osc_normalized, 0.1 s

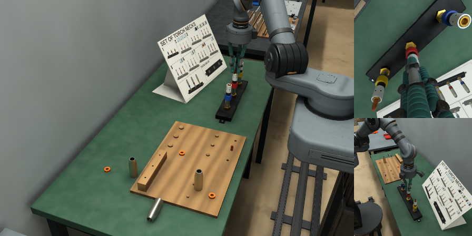R 428 -402 159, 0 -1 -100, 4 100 -1, 16. Base. Camera 168 997 892, 29 -76 -58, -93 -36 0

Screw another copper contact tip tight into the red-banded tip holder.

[-0.002, 0.001, 0.001, 0.000, 0.001, 0.298, 0.75, 0.000, 0.000, 0.000]
